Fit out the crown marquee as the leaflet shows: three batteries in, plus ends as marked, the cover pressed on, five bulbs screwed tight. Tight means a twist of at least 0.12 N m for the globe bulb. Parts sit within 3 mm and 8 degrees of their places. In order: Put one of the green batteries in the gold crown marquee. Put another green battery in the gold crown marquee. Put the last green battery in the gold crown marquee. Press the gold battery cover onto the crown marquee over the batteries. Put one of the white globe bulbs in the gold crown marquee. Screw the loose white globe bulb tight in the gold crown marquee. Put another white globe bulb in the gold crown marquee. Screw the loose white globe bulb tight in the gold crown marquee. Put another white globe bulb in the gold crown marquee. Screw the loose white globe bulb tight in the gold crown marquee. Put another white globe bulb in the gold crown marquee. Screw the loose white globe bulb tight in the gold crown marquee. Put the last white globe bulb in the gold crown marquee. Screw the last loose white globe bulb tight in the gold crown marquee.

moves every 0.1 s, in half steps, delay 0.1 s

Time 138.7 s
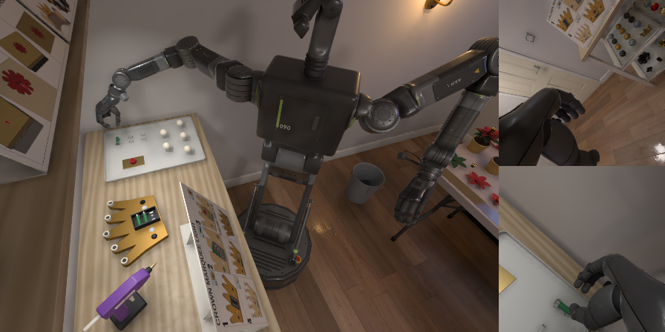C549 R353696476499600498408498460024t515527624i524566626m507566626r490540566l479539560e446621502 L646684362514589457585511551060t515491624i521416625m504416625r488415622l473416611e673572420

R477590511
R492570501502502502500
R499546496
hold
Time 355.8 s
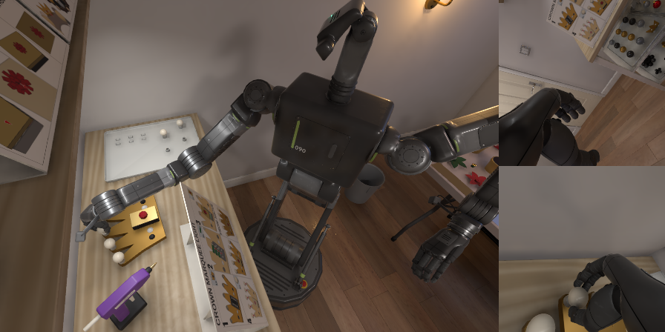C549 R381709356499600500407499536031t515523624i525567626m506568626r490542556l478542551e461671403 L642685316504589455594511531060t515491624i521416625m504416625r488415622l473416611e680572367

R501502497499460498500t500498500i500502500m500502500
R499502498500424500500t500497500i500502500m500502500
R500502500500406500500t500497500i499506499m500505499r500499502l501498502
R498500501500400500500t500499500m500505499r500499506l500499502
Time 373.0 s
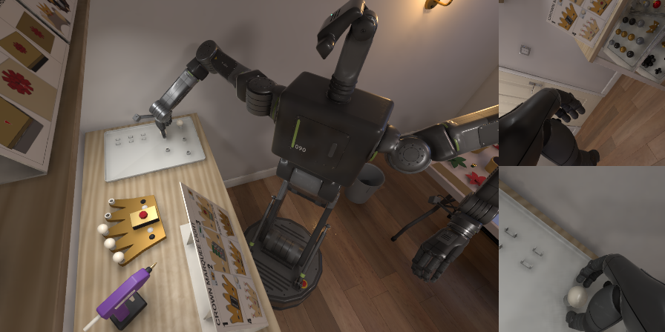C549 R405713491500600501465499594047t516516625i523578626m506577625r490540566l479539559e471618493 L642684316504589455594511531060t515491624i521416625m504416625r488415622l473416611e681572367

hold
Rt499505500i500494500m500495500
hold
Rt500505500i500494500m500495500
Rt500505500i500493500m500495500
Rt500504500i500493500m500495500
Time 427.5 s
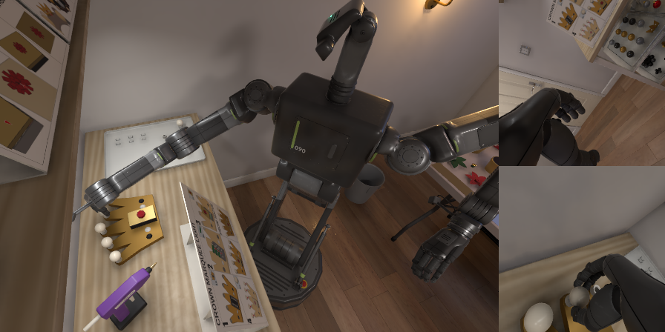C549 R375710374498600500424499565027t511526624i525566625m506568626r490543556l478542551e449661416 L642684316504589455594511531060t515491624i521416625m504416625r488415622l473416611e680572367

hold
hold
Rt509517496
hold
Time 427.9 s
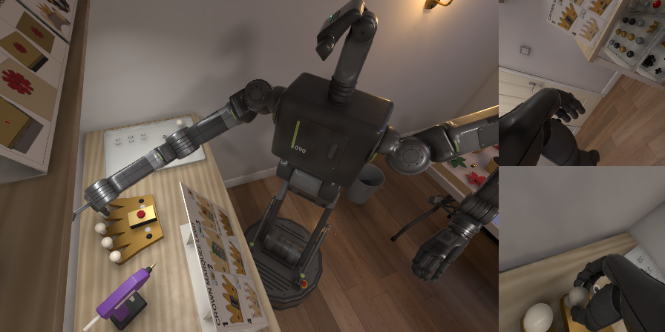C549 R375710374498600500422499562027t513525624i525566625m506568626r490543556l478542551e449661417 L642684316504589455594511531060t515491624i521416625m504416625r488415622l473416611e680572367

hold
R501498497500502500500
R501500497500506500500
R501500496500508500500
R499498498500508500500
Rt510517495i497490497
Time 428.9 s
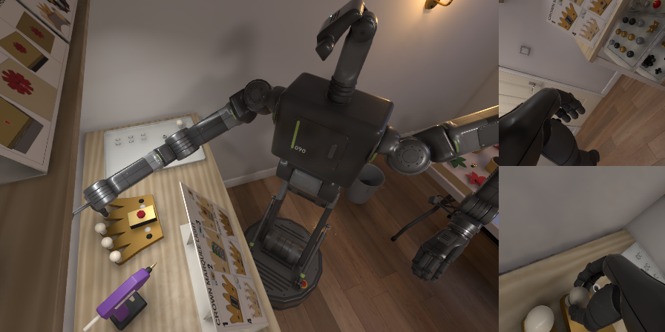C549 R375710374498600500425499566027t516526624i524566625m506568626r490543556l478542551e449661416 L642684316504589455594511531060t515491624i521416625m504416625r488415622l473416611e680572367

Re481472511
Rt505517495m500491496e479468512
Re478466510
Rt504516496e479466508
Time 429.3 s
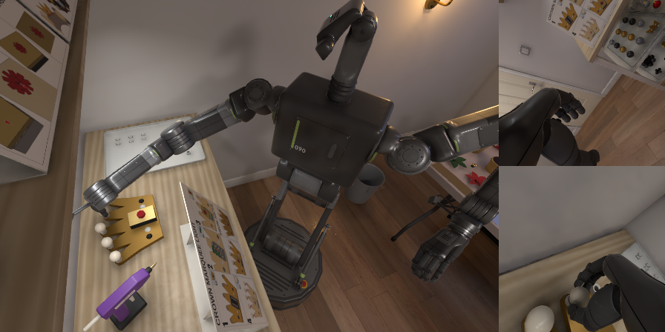C549 R375710374498600500425498566027t517526624i524566625m506568625r490543556l478542551e445655418 L642684316504589455594511531060t515491624i521416625m504416625r488415622l473416611e680572367

Re482466509
Re481462505
R501498497e484464502
Rt503516496e485464499
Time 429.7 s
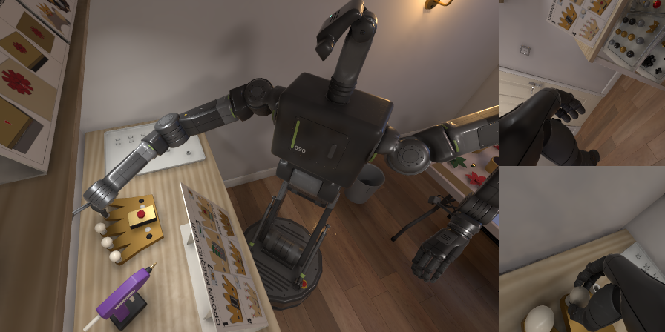C549 R375710374498600500425498566027t517526624i524566625m506568625r490543556l478542551e441647420 L642684316504589455594511531060t515491624i521416625m504416625r488415622l473416611e680572367

Re487466498
Re488468496
Re490468495
Rt502516496i499491498e491470493
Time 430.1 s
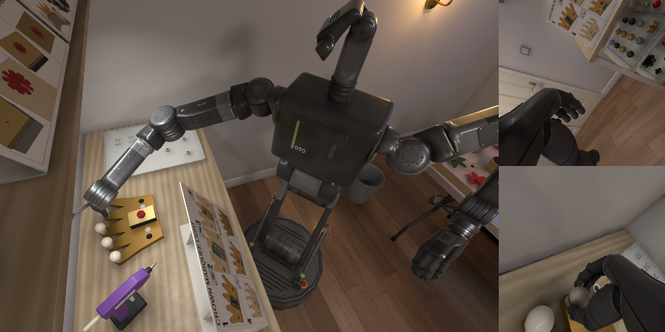C549 R375710374498600500425499566027t517526624i524566625m506568625r490543556l478542551e439640420 L642684316504589455594511531060t515491624i521416625m504416625r488415622l473416611e680572367

Re490466491
Re492468490
Re491468488
Re493468488
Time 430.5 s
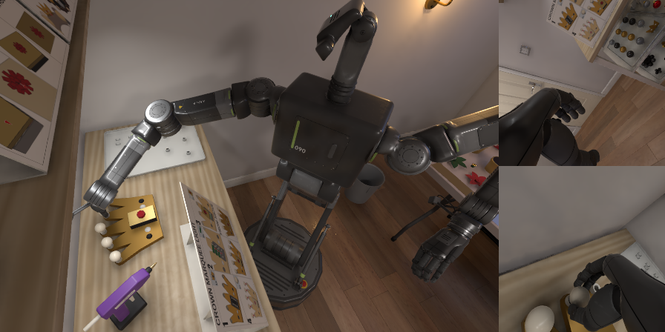C549 R375710374498600500425499566027t517526624i524566626m506568625r490543556l478542551e437633418 L642685316505589455594511531060t515491624i521416625m504416625r488415622l473416611e680572367

Re495472485
Rt501516496e496472484
Re498468482
Re498466477
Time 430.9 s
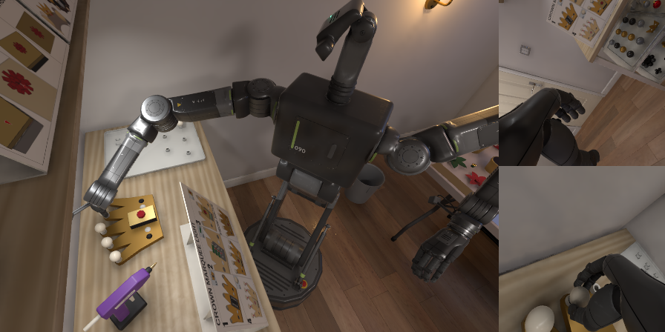C549 R375710374498600500425499566027t517526624i524566626m506568625r490543556l478542551e436627415 L642684316504589455594511531060t515491624i521416625m504416625r488415622l473416611e680572367

hold
Re500484489
Rt500516496
hold
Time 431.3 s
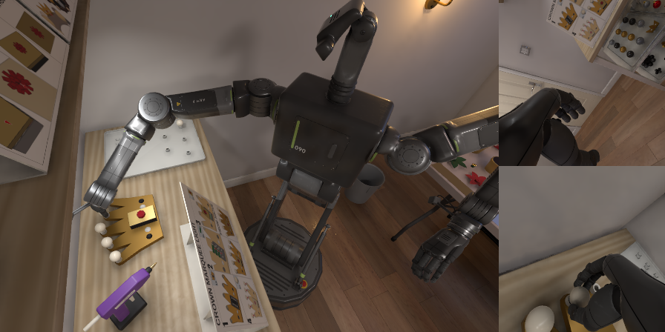C549 R375710374498600500425499566027t516526624i524566626m506569625r490543556l478542551e436623412 L642684316504589455594511531060t515491624i521416625m504416625r488415622l473416611e680572367

hold
Rt500509498i499495498m500495498
Rt500501500i500499500m500499500
R502496499t500499500i500501500m500501500
Rt500498500i500501500m500501500
Rt500498500i500502500m500502500
Rt500497500i500502500m500502500
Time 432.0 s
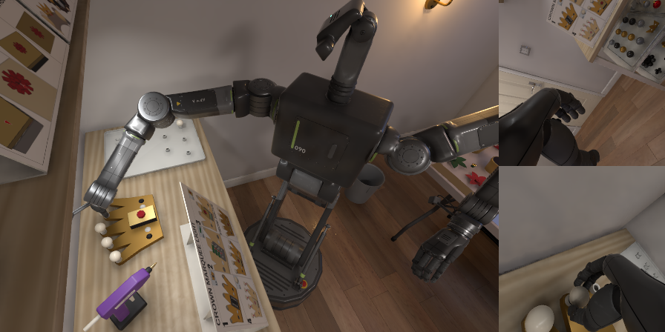C549 R375710374498600500425499566032t516523624i525569626m506572625r490543556l478542551e436623413 L642684316504589455594511531060t515491624i521416625m504416625r488415622l473416611e680572367

Rt500493500i499510500m500507500r500498502l500499501
Rt499493500r500499504l501498505
Ri499506500m500504500r500497505l500499504
Rt499498500r500499506l500499503
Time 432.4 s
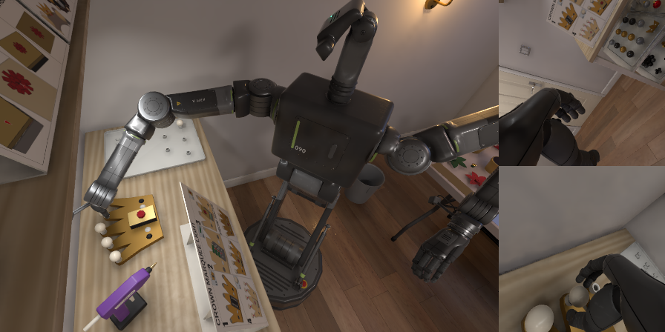C549 R375710374498600500425499566046t516517624i524578626m506578626r490541560l478540555e436623413 L642685316504589455594511531060t515491624i521416625m504416625r488415622l473416611e680572367

Rl500500502
Rr500501503
R499490498r500500502l501500502
R500472500r500500502
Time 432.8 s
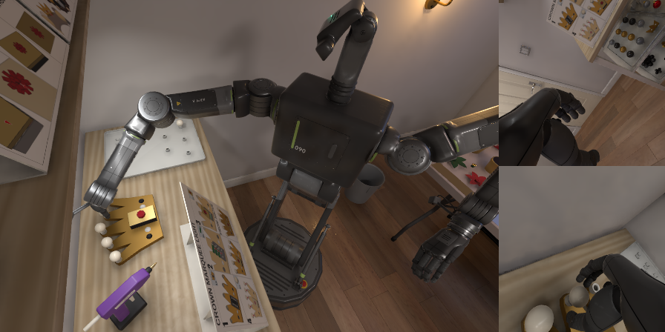C549 R375709374498600500425499566047t515516624i524578626m506578626r490540565l479540557e436623413 L642685316504589455594511531060t515491624i521416625m504416625r488415622l473416611e680572367

R505452513i500499500l500500502
R513438542500502500500l500500502
R522440573500506500500
R532456595500510500500
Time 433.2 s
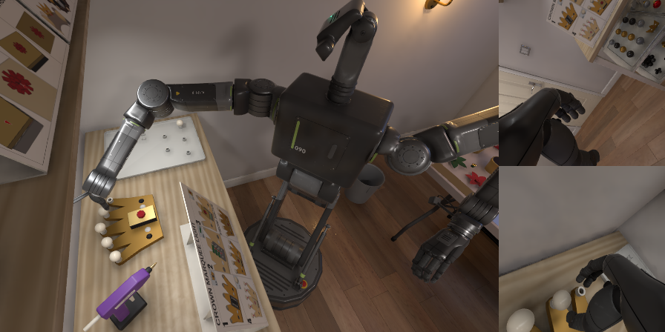C549 R379697385498600500427498568047t515516624i524577626m506578626r490540566l478540559e435616426 L642685316504589455594511531060t515491624i521416625m504416625r488415622l473416611e680572367

R536476604501512497500
R533492607501514497500
R529502604502516499500
R530508606502518499500
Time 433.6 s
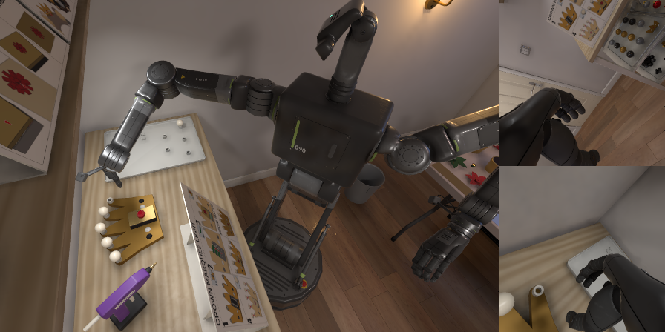C549 R386695407498600501434498575047t515516624i524577626m506578626r490540566l478540559e438616448 L642684316504589455594511531060t515491624i521416625m504416625r488415622l473416611e680572367

R533508607499520498500
R534504611499522498500
R537502612502522499500
R540504611502522499500
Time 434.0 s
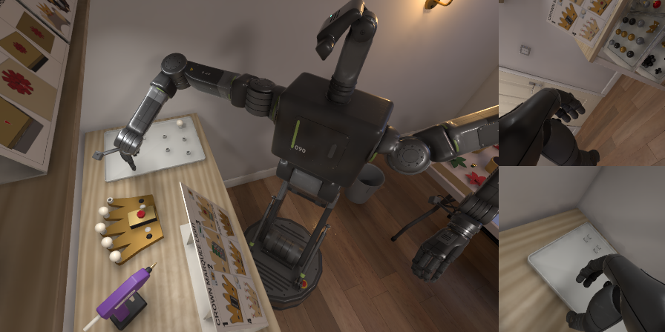C549 R393696428499600500445499584047t515516624i524577626m506578626r490540566l478540559e447618467 L642684316504589455594511531060t515491624i521416625m504416625r488415622l473416611e680572367

R541508608502522499500
R539510607500522500500e558514572
R534510607500522500500e561514569
R534512607499522498500e564510564
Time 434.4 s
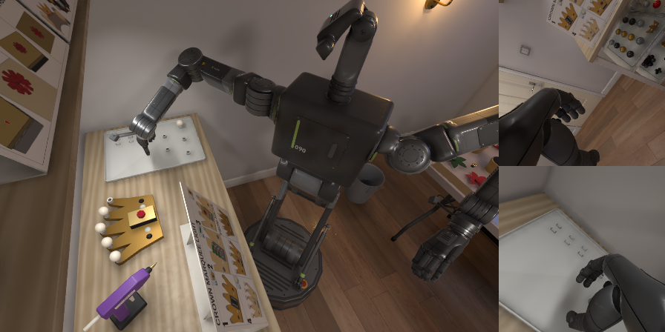C549 R401699451499600501459499591047t515516624i524577626m506578626r490540566l478540559e459620483 L642684316504589455594511531060t515491624i521416625m504416625r488415622l473416611e680572367

R535512609501522497500e564504558
R537510608502520499500e567502555
R538506605502520499500e567498550
R536504604500518500500e568494546
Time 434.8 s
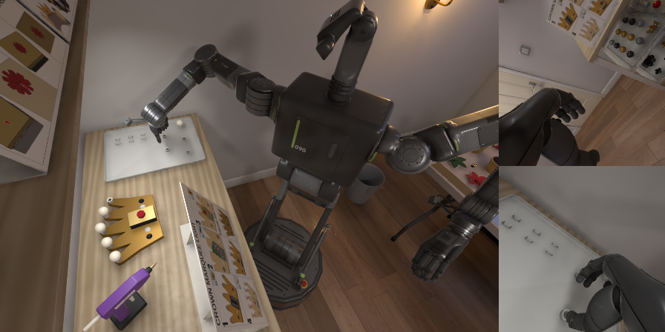C549 R411701477500600501475499597047t515516624i524577626m506578626r490540566l478540559e472621494 L642684316504589455594511531060t515491624i521416625m504416625r488415622l473416611e680572367

R531504604500516500500e562496537
R531504610502514499500e564496534
R531504608500512500500e562492531
R532504601e560494525
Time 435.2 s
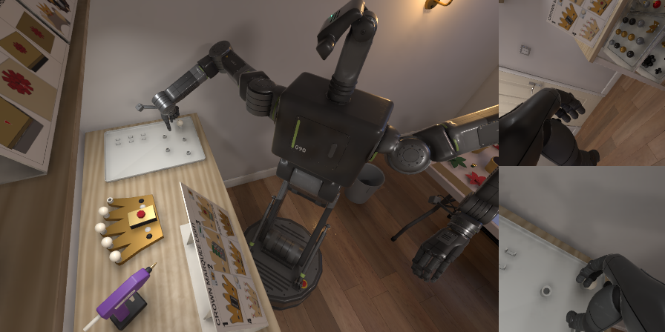C549 R417702497500600501483499599047t515516624i524577626m506578626r490540566l478540559e485620501 L642684316504589455594511531060t515491624i521416625m504416625r488415622l473416611e680572366

R529502585
R525502563503502501500
R516502537
R507500514
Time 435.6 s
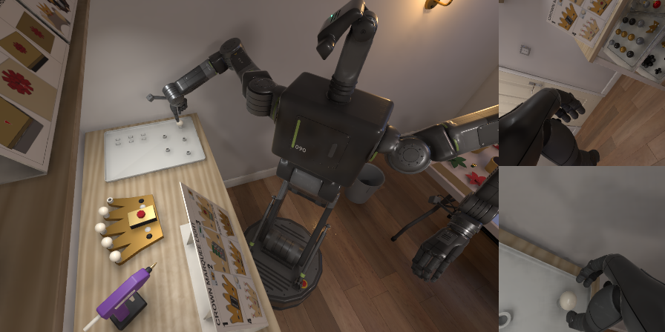C549 R422703511500600501485499599047t515516624i524577626m506578626r490540566l478540559e493619503 L642684316504589455594511531060t515491624i521416625m504416625r488415622l473416611e680572366

hold
hold
hold
R498510494
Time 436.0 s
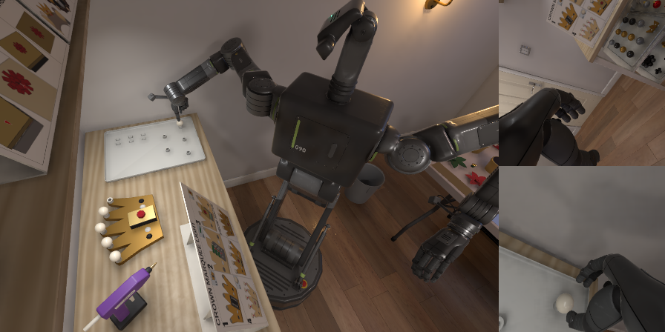C549 R422703512500600501485499599047t515516624i524577626m506578626r490540566l478540559e493618504 L642684316504589455594511531060t515491624i521416625m504416625r488415622l473416611e680572366

R499522492
R500532494
R501536496
R499532496
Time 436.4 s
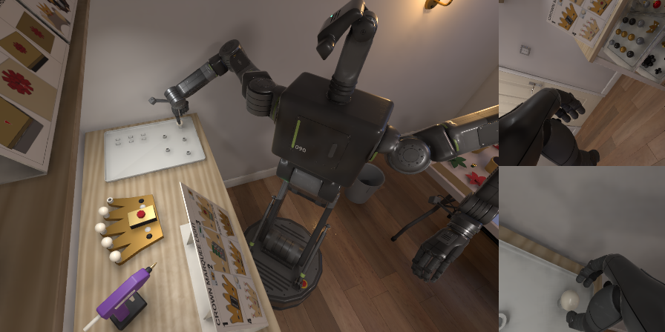C549 R422710511500600501485499599047t515516624i524577626m506578626r490540566l478540559e491621503 L642684316504589455594511531060t515491624i521416625m504416625r488415622l473416611e680572366

R499524496
hold
hold
hold
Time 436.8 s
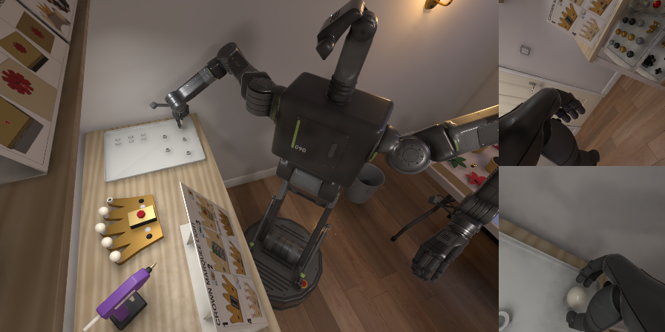C549 R422713511500600501485499599047t515516624i524577626m506578626r490540566l478540559e490623502 L642684316504589455594511531060t515491624i521416625m504416625r488415622l473416611e680572366

R501498497
hold
Rt500505500i500493500m500495500
hold
Rt500505500i500493499m500494500
Rt500504500i500493500m500494500
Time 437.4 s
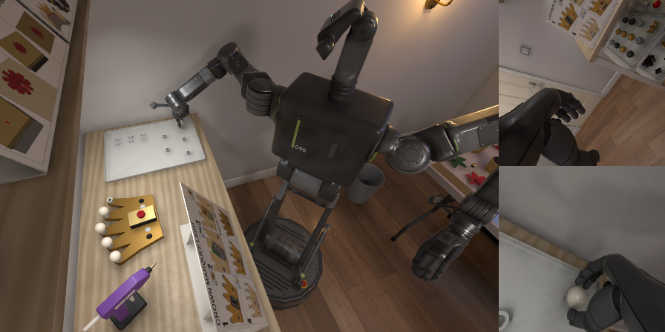C549 R422713511500600501485499599035t515521624i524569625m506572626r490540566l478540559e490623502 L642684316504589455594511531060t515491624i521416625m504416625r488415622l473416611e680572366

Rt500504500i500494500m500494500
Rt500504500i500494500m500494500
Rt500499500i500500499m500494500
Rm500494500
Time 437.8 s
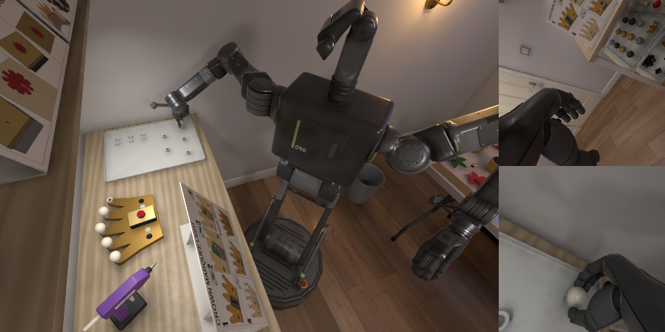C549 R422713511500600501485499599030t515521625i524567626m506565626r490540566l478540559e490623502 L642684316504589455594511531060t515491624i521416625m504416625r488415622l473416611e680572366

Rt500506499i499495499m500498499
R499498498t501515497i499492499m500497498r500500498l500500498
Rt501514497r500500497l501500497
R499494498t501515497i499492498m500495498r500500497
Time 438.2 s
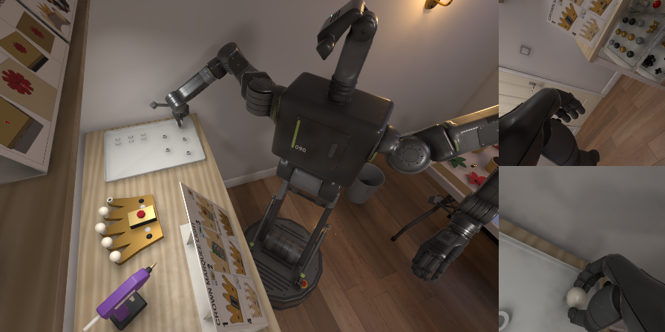C549 R422713511500600501485499599028t515523624i524566626m506565626r490540564l479540557e490623502 L642684316504589455594511531060t515491624i521416625m504416625r488415622l473416611e680572366

R501478496i499491498r500500497l501501498
R498460490500498500500r500500497l500500498
R491442469500494500500m500494497r500500497l500500498
R480436445499490498500t502515497r500500497l500500498e501482504
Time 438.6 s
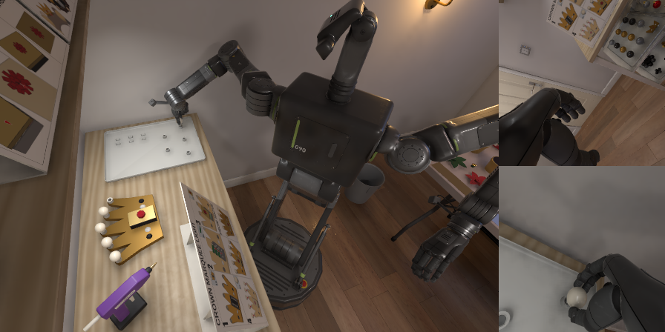C549 R421706508499600501483499599028t514523624i524565626m506565625r490540561l479540555e491619503 L642684316504589455594511531060t515491624i521416625m504416625r488415622l473416611e680572366

R469448420499476498500t502516496i498490497r500501497l500501498
R462466401500462500500t502518496m499493498l500501498
R460482391500450500500t503519495i498489496r500501498l500501498
R462492388500444500500r500501498l500501498
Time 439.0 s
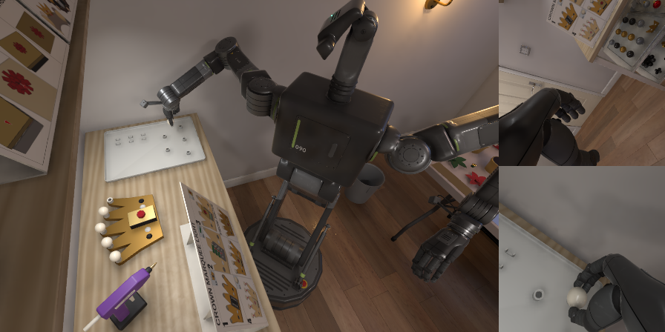C549 R414698490500600501459499591027t515523624i524565626m506565625r490541558l478541552e486617501 L642684316504589455594511531060t515491624i521416625m504416625r488415622l473416611e680572367

R463498388500440500500m500493497e467498484
R465502385498436501500r500501499e466502483
R460504389498434501500e469500484
R456504397500432500500e465498481
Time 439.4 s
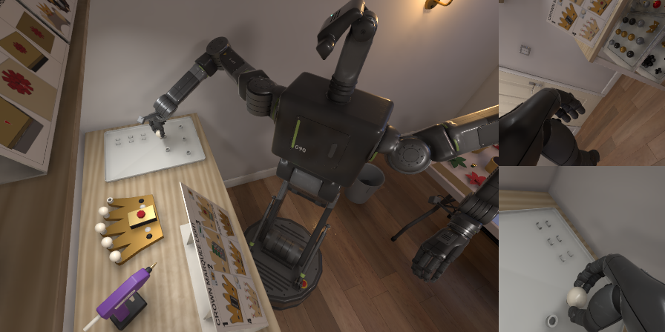C549 R405699467500600500423499564027t515523624i524565625m506564625r490542556l478542551e478616497 L642684316504589455594511531060t515491624i521416625m504416625r488415622l473416611e680572367

R458502401500432500500e465496479
R459498400498432501500e467494478
R461498399498434501500e463496473
R461500397498432501500e459500468
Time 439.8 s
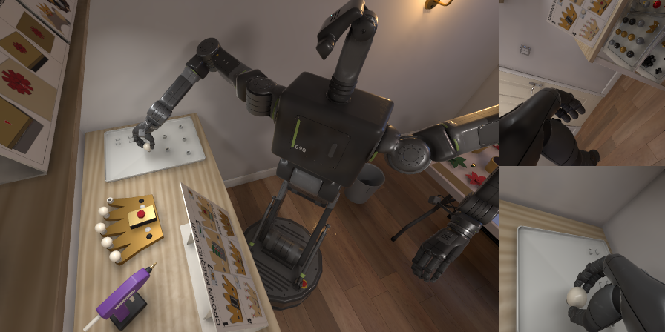C549 R396700446500600500402500520027t515523624i524565625m506564625r490542556l478542551e469615491 L642684316504589455594511531060t515491624i521416625m504416625r488415622l473416611e680572366

R457502394500434500500e455502463
R454502391501434502500
R456502386498438501500
R461504387498444501500
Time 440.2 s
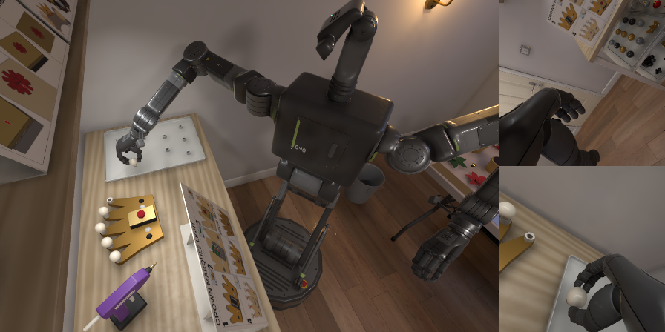C549 R386701420500600500405500468027t515523624i524565625m506564625r490542556l478542551e457616481 L642684316504589455594511531060t515491624i521416625m504416625r488415622l473416611e680572367

R461504387498450501500
R459502394500456500500
R459502398501470502500
R462504407501484502500
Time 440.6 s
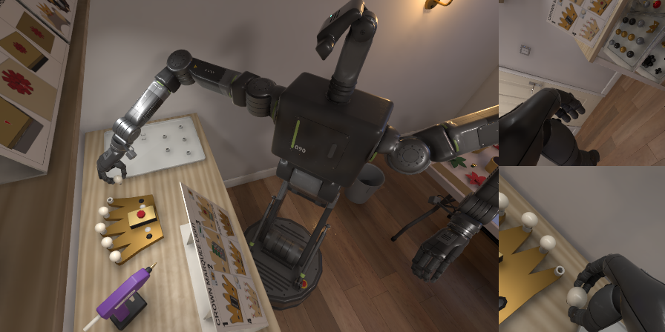C549 R378702401500600500417500445027t515523624i524565625m506564625r490542556l478542551e445618465 L642684316504589455594511531060t515491624i521416625m504416625r488415622l473416611e680572367

R471502427
R480500450
R489500476
hold
